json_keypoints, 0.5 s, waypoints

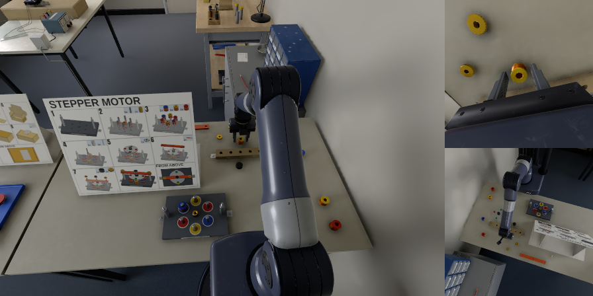R 615 26 25, -1 -1 -100, 0 -100 1, 47. Base. Head -3 53. Camera 16 149 758, 60 -4 -80, -6 -100 0
{"arm": {"points": [615.5, 26.4, 145.2, 614.7, 59.2, 25.1, 614.8, -7.8, 25.4]}, "base": [0.0, 0.0, 0.000], "head": [-0.061, 0.924]}

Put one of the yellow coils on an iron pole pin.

{"arm": {"points": [615.5, 24.8, 145.4, 614.6, 47.1, 25.5, 614.7, 3.1, 25.4]}, "base": [0.1, 0.0, 0.000], "head": [-0.059, 0.924]}
